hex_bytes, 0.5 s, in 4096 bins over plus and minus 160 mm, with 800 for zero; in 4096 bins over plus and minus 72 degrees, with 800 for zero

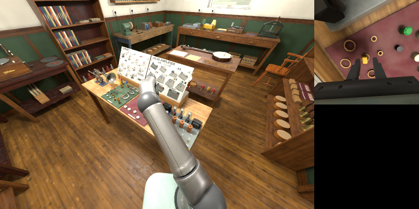R -43 639 655, 1 100 0, -84 0 -54, 30. Head 5 46. Camera 718, 0 72 70, 100 0 0

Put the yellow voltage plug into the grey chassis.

77B7AD9DB7FE8067FBB99800800
